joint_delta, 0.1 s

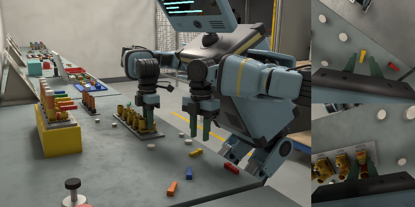R joints 130 -2 -92 84 -82 88 85, 459 92 42, 0 0 -100, -1 100 0, 23. L joints 134 74 -92 134 -81 94 -98, 375 313 61, 1 0 -100, -37 93 0, 37. Torso joints 333. Base. Camera 877 1118 408, -39 -89 -25, -91 40 -1

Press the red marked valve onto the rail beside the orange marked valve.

R498500496505495496508477 B500500500
